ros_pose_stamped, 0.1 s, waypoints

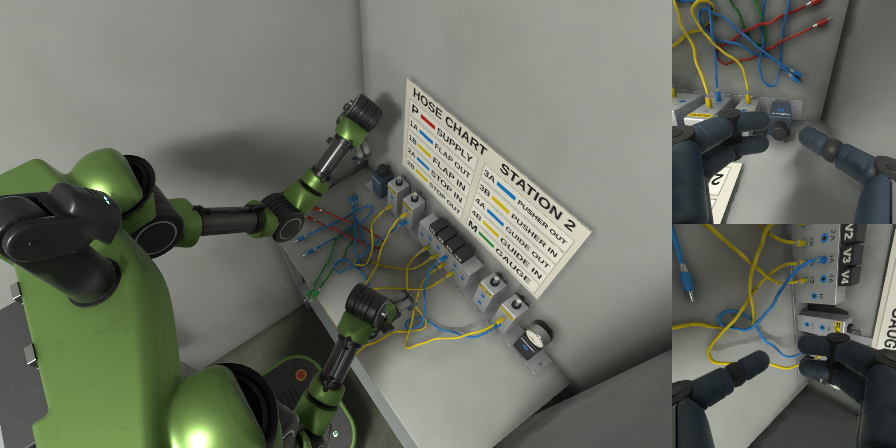R 494 -84 179, 73 -1 -69, 69 -1 73, 23, tips 0 -21 129, 12 20 130, -12 20 131. L 644 363 282, 0 0 -100, 0 100 0, 24, tips 0 21 129, 12 -20 131, -12 -20 131. Base. Camera 212 -380 1277, 22 48 -85, 83 -54 -10
right_pose: {position: {x: 0.4937, y: -0.0843, z: 0.1790}, orientation: {x: 0.654, y: 0.645, z: 0.278, w: 0.280}}
right_gripper: {position: 0.0234}
right_thumb: {thumb_x: 0.0000, thumb_y: -0.0209, thumb_z: 0.1292}
right_index: {index_x: 0.0115, index_y: 0.0195, index_z: 0.1303}
right_middle: {middle_x: -0.0115, middle_y: 0.0197, middle_z: 0.1305}
left_pose: {position: {x: 0.6443, y: 0.3628, z: 0.2822}, orientation: {x: 0.000, y: 1.000, z: 0.000, w: 0.002}}
left_gripper: {position: 0.0236}
left_thumb: {thumb_x: 0.0000, thumb_y: 0.0209, thumb_z: 0.1295}
left_index: {index_x: 0.0115, index_y: -0.0199, index_z: 0.1306}
left_middle: {middle_x: -0.0115, middle_y: -0.0198, middle_z: 0.1308}
base: {forward: 0.0000, left: 0.0000, turn_left: 0.000}

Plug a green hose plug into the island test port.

right_pose: {position: {x: 0.4702, y: -0.0486, z: 0.1715}, orientation: {x: 0.740, y: 0.577, z: 0.270, w: 0.215}}
right_gripper: {position: 0.0224}
right_thumb: {thumb_x: 0.0000, thumb_y: -0.0208, thumb_z: 0.1291}
right_index: {index_x: 0.0115, index_y: 0.0196, index_z: 0.1302}
right_middle: {middle_x: -0.0115, middle_y: 0.0198, middle_z: 0.1304}
left_pose: {position: {x: 0.6451, y: 0.3617, z: 0.2818}, orientation: {x: 0.001, y: 1.000, z: 0.000, w: 0.003}}
left_gripper: {position: 0.0231}
left_thumb: {thumb_x: 0.0000, thumb_y: 0.0199, thumb_z: 0.1289}
left_index: {index_x: 0.0115, index_y: -0.0195, index_z: 0.1305}
left_middle: {middle_x: -0.0115, middle_y: -0.0188, middle_z: 0.1306}
base: {forward: 0.0000, left: -0.0003, turn_left: 0.000}
